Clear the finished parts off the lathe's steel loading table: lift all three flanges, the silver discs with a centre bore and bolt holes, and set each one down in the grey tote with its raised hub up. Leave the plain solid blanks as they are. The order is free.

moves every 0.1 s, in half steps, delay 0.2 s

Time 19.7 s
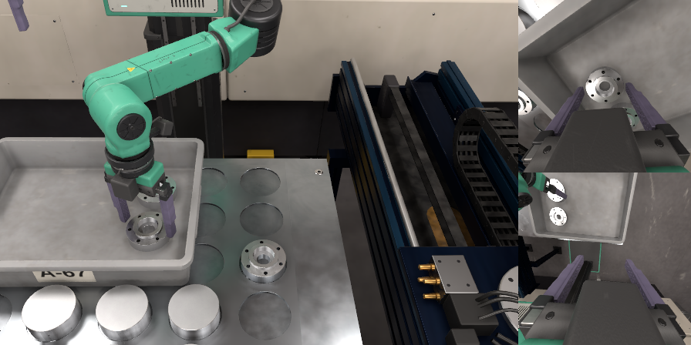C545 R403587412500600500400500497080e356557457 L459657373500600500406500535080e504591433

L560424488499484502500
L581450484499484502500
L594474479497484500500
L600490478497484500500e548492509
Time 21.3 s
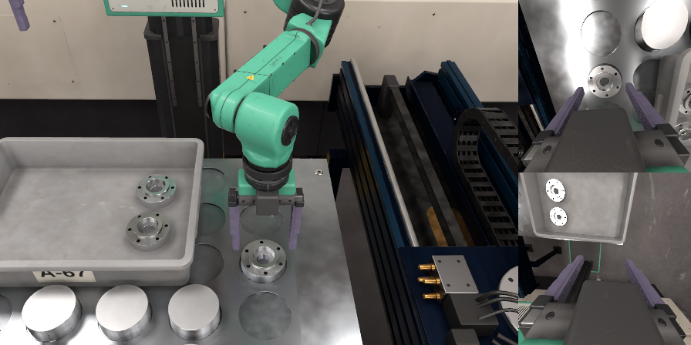C545 R403587412500600500400500497080e356557457 L509655361500600492400500497080e529591438

hold
hold
hold
L498498503
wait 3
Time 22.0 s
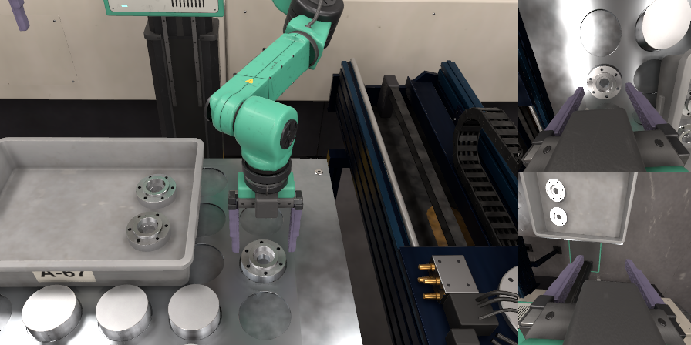C545 R403587412500600500400500497080e356557457 L509656361501600492400500497080e528591438

L502510501
L503522500
L501528498
L500526500
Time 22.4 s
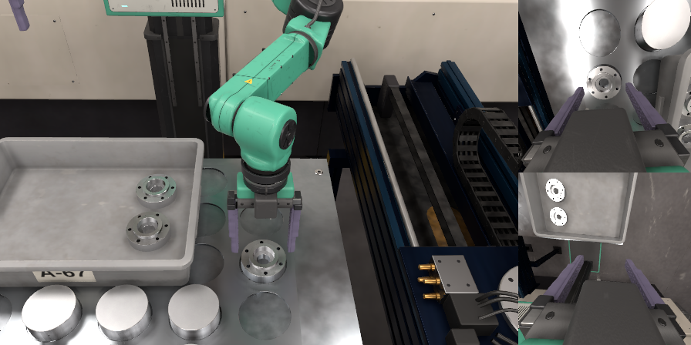C545 R403587412500600500400500497080e356557457 L509657360501600492400500497080e528592438

L502520501
L502512501
L500506503
L500500503
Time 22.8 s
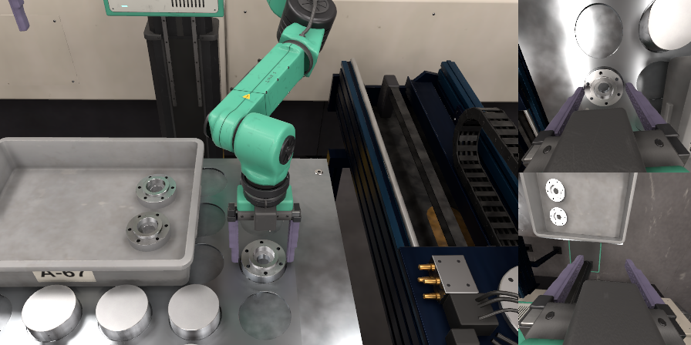C545 R403587412500600500400500497080e356557457 L509663360501600492400500497080e526594437

hold
hold
L500498503499500502460
L500498503499500502460
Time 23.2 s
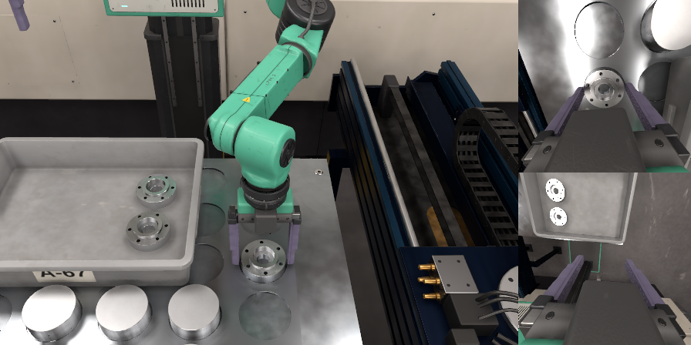C545 R403587412500600500400500497080e356557457 L509663360501600492400500497080e525594437

L500498503500500500460
L500498503500500500460
L500498503500500500490
L500498503500500500490
